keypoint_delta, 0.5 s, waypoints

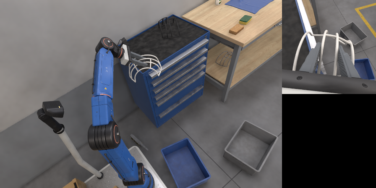R -126 741 870, 70 69 18, 14 12 -98, 42. Camera 1855, -15 76 63, 98 20 0

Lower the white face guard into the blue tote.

R545644394515506443485502463
